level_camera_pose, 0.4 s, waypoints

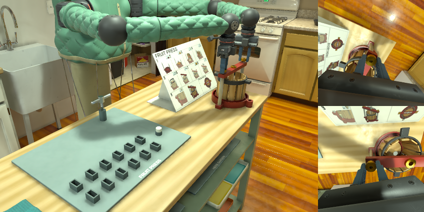R 302 413 1197, -1 100 0, 47 0 88, 28. L 446 413 1370, 0 100 0, 89 0 -46, 28. Base. Camera 615, 0 45 89, 100 0 0
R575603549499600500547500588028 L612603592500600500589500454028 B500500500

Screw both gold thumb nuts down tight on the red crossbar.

R576604549499600500596501528000 L612603592500600500525500403000
